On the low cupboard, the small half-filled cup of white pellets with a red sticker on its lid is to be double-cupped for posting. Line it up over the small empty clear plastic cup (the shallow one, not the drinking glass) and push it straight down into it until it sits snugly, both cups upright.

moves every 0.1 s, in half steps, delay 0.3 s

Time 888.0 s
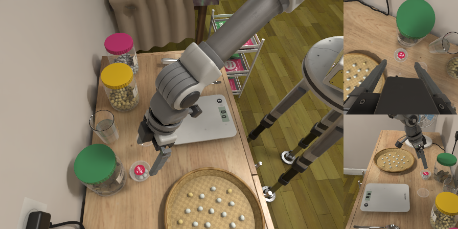C558 R484629298469594487460500591080e570530344

hold
hold
hold
hold
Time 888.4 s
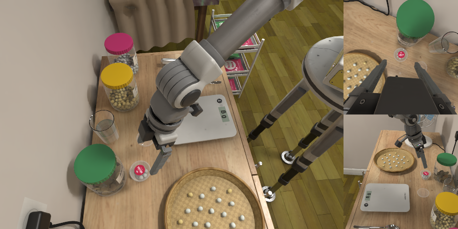C558 R484628298469594487460500591080e570529344

hold
hold
hold
hold
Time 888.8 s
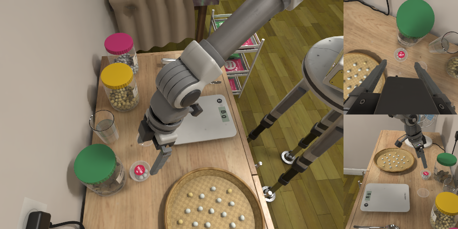C558 R484628298469594487460500591080e570529344

done
